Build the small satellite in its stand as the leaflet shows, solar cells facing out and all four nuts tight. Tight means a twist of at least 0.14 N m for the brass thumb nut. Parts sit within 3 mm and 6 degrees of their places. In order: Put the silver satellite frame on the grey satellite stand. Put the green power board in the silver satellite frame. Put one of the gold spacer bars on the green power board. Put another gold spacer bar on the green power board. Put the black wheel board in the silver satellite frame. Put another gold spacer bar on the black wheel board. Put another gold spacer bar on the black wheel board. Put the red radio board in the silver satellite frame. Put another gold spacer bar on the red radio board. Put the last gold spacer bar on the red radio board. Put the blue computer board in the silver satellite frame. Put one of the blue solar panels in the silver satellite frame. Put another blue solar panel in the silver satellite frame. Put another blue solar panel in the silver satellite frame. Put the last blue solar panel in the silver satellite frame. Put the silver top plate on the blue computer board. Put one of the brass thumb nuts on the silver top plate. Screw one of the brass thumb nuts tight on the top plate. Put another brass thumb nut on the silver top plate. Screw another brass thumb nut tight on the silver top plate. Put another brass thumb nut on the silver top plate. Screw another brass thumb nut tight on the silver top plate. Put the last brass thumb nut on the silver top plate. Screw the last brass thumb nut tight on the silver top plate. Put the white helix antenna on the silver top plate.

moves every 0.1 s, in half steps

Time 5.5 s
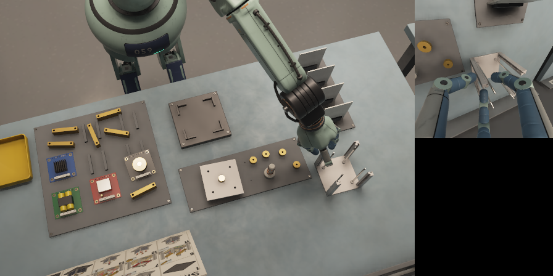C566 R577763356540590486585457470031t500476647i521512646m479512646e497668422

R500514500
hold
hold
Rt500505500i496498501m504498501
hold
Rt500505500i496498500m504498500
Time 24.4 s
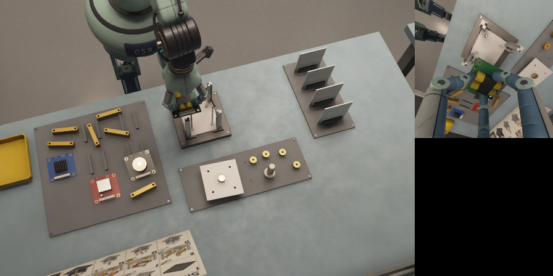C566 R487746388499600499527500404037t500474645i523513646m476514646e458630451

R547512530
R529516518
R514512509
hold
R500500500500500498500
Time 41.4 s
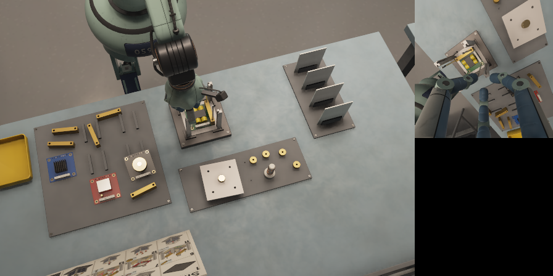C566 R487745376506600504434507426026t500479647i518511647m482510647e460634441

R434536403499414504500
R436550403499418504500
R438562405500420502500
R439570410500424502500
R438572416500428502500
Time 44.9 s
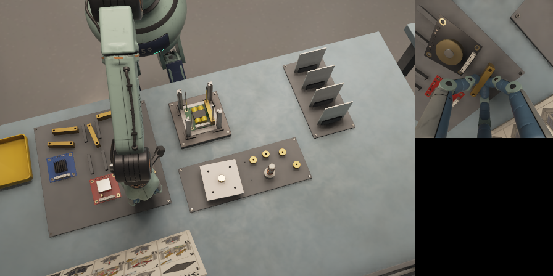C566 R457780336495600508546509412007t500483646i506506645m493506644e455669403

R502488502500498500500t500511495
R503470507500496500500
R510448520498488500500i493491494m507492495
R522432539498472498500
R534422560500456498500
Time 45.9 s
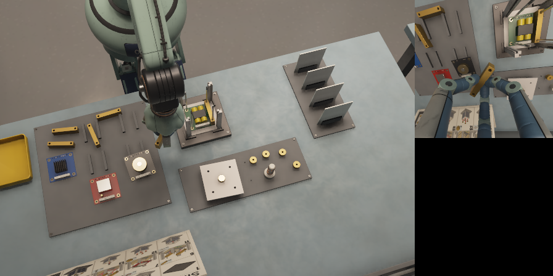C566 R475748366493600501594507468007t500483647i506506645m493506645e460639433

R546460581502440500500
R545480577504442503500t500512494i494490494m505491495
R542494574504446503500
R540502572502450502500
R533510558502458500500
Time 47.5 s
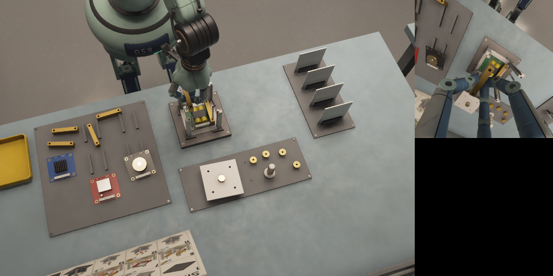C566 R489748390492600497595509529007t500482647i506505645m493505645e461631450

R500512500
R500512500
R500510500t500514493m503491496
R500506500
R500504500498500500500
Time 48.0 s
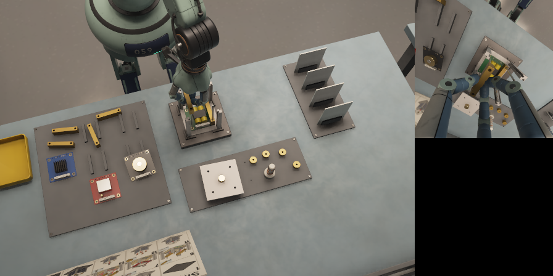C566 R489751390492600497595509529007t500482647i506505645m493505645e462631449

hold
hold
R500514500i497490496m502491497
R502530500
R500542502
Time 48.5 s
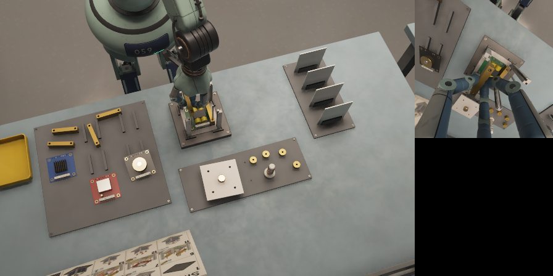C566 R489755390492600497595509529007t500482647i506505645m493505645e463632447

R498550502
R498552500
R498548500
R500540500
R502532500
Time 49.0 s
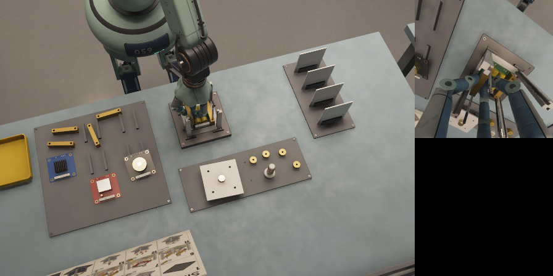C566 R489768390492600497595509529007t500482647i506505645m493505645e467637439

R502526500
R500518500
hold
R500502500
hold
hold
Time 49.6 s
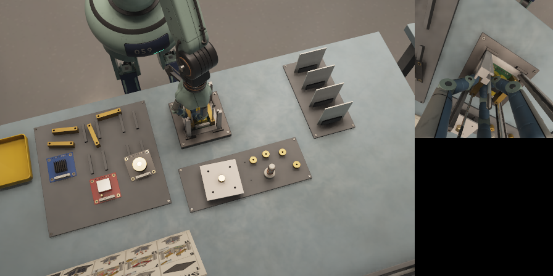C566 R489771390492600497595509529007t500482647i506505645m493505645e468639437

Rt500511495i497495498m502495498
Rt500504498i499498499m501498499
Rt500499500i501500500m499500500
Rt500497500i503501500m497501500
Rt500495500i505502500m495502500
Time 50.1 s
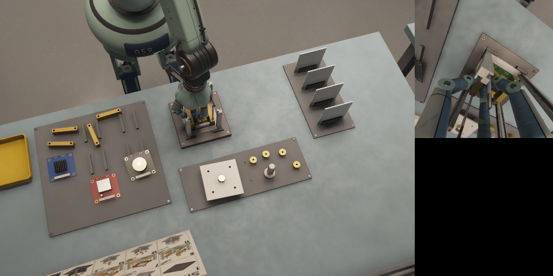C566 R489771390492600497595509529012t500479647i508507645m491506645e468639437

Rt500495500i511505501m491504501
Rt500498499i509504501m492504501
Rt500502499m494503501
Rt500503500i503501501m497501501
hold
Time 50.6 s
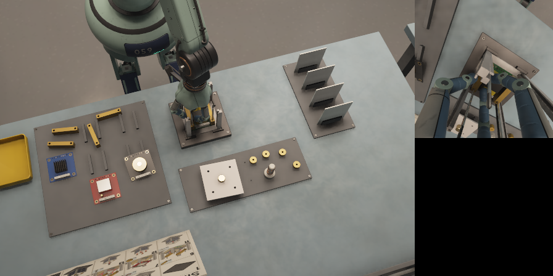C566 R489771390492600497595509529025t500478646i517511646m482510646e468639437

R500500502
hold
hold
hold
R500480500
R500454500
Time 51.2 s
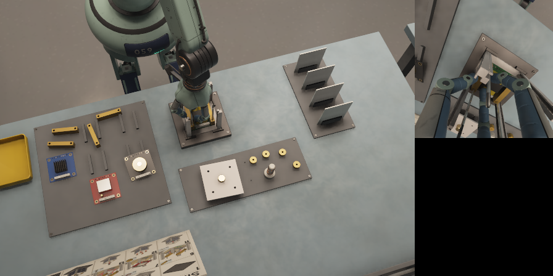C566 R489770390492600496595509529026t500479647i518511647m482510646e468638438

R500428502
R498412502
R495412495502506500500
R489426485502514500500
R474448468502532498500
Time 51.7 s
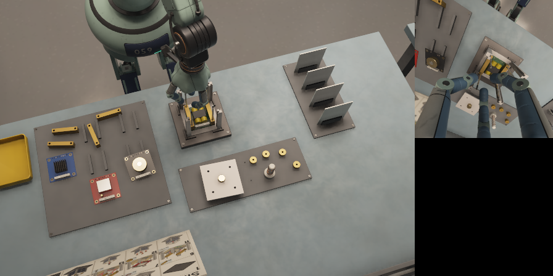C566 R488748389492600497597509524026t500479647i518511647m482510646e461631450

R458472455502552498500
R443500439504572501500
R433524429504586501500
R428546426504590503500
R427558430503586505500
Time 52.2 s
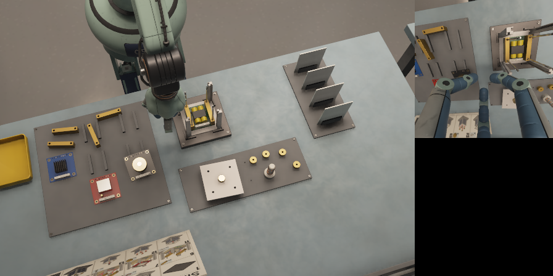C566 R472750373493600506590509457026t500479647i518511647m482510646e458636437

R432564435503580505500
R437568438503576507500
R448566446503566507500
R460558459501552506500
R471546472501536506500
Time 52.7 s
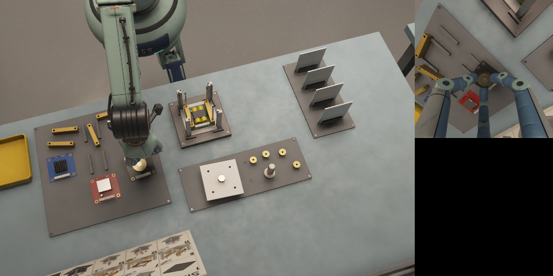C566 R456767358495599514544515411026t500479647i518511647m482510646e454651417

R483532482499522504500
R491518492500512502500
hold
R500500500
hold
Rt500494500i505503500m495503500
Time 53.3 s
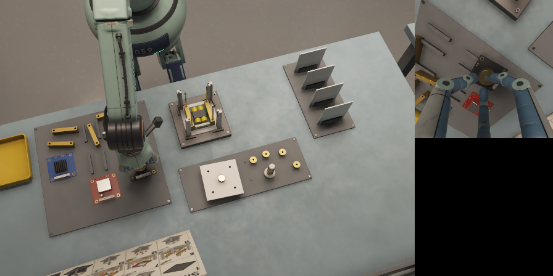C566 R453771356495599515534516407026t500479647i518511647m482510646e453655413

R500504498t500485500i513507500m487508500
R500510498
R501520496
R503526496
R500526500
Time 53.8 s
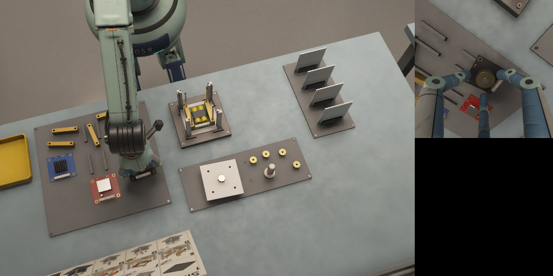C566 R454775355495599515534516407055t500464647i530518647m469518647e453657411

R497524505
hold
R500504502
R500500500
hold
Rt500505500i495497500m504497500
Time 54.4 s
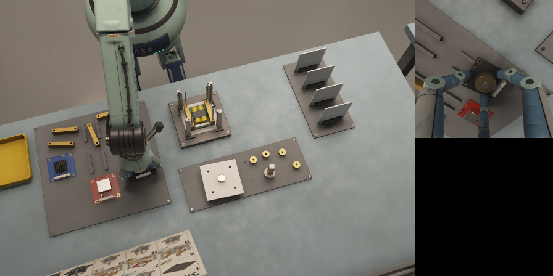C566 R453779356495599515534516407055t500464647i531518647m469518647e453658410

hold
Rt500505500m504497500
Rt500505500i495497500m504498500
Rt500505500i495497500m504498500
Rt500505500i495497500m504498500
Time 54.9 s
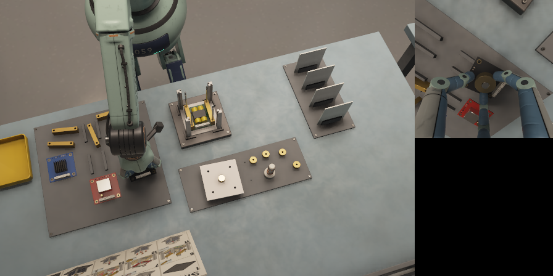C566 R453779356495599515534516407040t500473647i524514647m475514647e453658410

Rt500505500i500500499m501500500
Rt500505500
Rt500505500m500501500
Rt500502499i495497499m505497499
Rt500506497i488493496m511493496
Rt500510495i482490493m517489493
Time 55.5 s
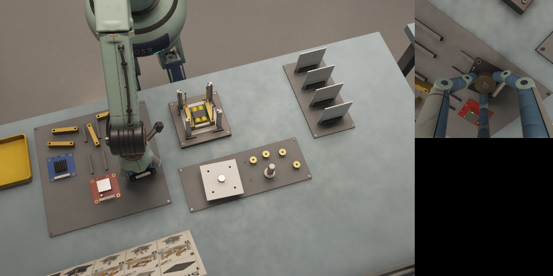C566 R453779356495599515534516407035t500477646i523513646m476514647e453658410

Rt500512494i482491492m518490491
R500500500m518491492
hold
hold
R504480503
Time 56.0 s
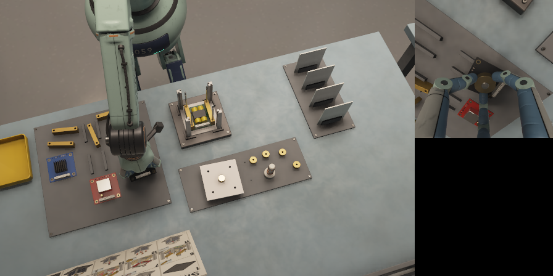C566 R453778356495599515534516407034t500478646i523512646m476513646e453658410

R509458506498500498500
R518436514
R530418525496500499500
R547412540496502499500
R562412556494504499500
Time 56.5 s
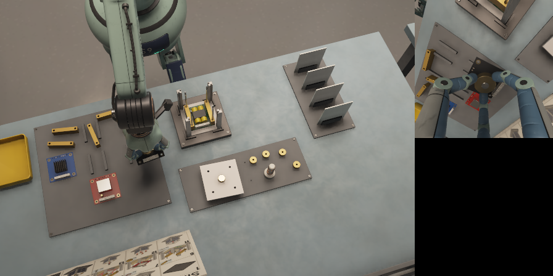C566 R462758363496599511533512406034t500478646i523512646m476513646e455646423

R567420563494504499500
R566430565495504497500
R561452560495504497500
R562472558495502497500
R567492563495502497500
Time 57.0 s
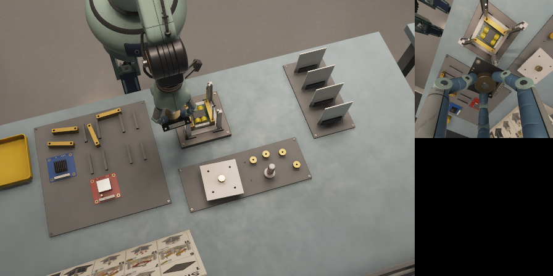C566 R480745379498600504530505405034t500478646i523512646m476513646e458633443

R570500566495504497500
R563502558496504497500t500511496i482493493
R550504545496502497500
R531512529496502497500
R517518516
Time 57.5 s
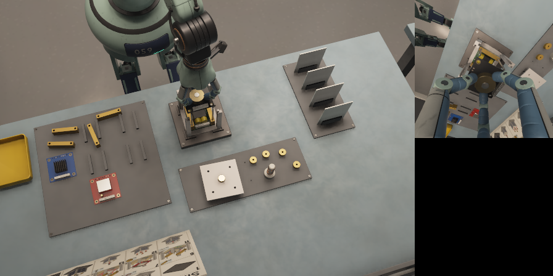C566 R494747392500600500528500404034t500478646i523513646m476513646e460630451

R507514506
hold
hold
hold
R500498502498502500500
R501500506496504501500i482493492m518492492
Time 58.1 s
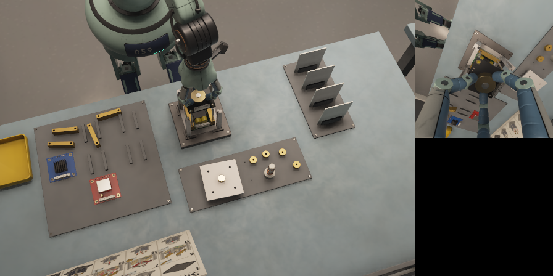C566 R494748392500600500527500404034t500478646i523513646m476513646e461630451

R501502506496504501500
R501506504
R502510502
R502510500
R500510500
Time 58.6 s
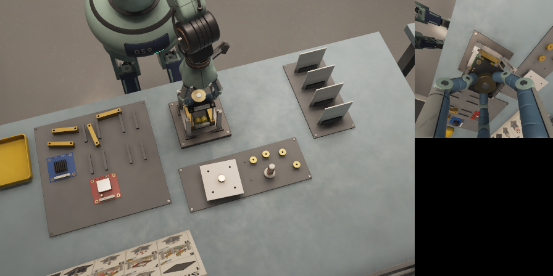C566 R495750393499600498525498403034t500479646i522513646m476514646e461630451

R500510502
R500506500
R500502500
hold
hold
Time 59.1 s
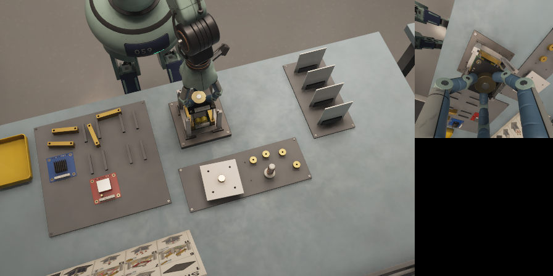C566 R495751393499600498525498403034t500479646i522513646m476514646e462631450

R500518500
R502536500
R502548502
R502552502t500510496i481493492m519493492
R500550502
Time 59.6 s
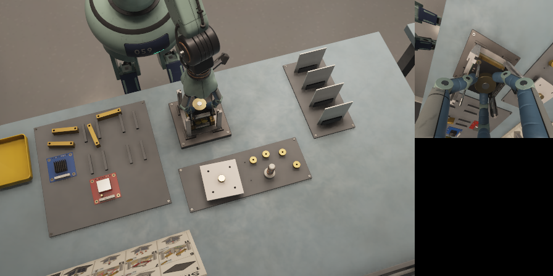C566 R495763393499600498525498403034t500479646i522514646m476514646e465634444

R498544502
R498534500
R500524500
R500512502
hold
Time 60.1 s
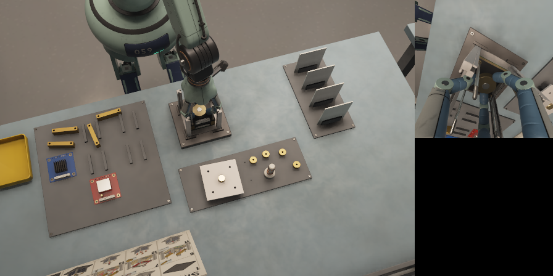C566 R495770393499600498525498403034t500480646i522514646m476515646e468637439

hold
R500500500t500504498i491496496m510496496
Rt500499500i499500500m501500500
Rt500498500i502501500m498501500
Rt500496500i503502500m497502500
Rt500490500i506503500m494503500
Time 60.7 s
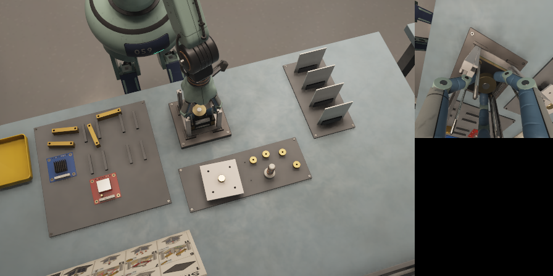C566 R495770393499600498525498403040t500476646i525515647m473516647e468637439

Ri506503500
Rt500493501i503501500m499500500
hold
Rm502499500
hold
R498500500
hold
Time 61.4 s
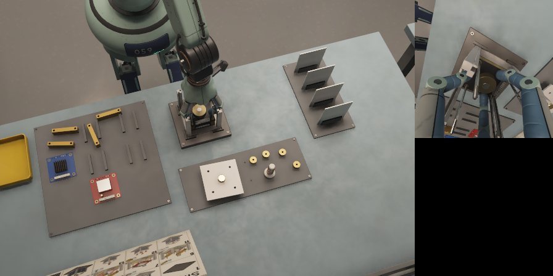C566 R495770393499600498525498403051t500467647i529517647m471517647e468637439

hold
hold
R500482500
R500458500
R500434500
